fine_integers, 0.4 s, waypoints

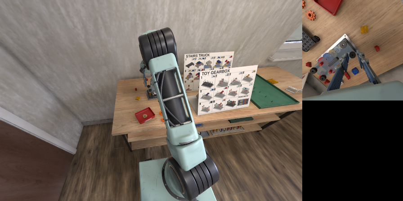R 621 58 99, -1 0 -100, 31 95 0, 32. Base. Head -8 48. Camera -2 124 604, 66 -9 -74, -14 -99 0
62131,5822,9940,-4963,-30950,-28,3166,0,0,0,-1385,8364

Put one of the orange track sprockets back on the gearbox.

62122,5826,10138,-5124,-30929,-24,3129,5,-5,0,-1357,8341
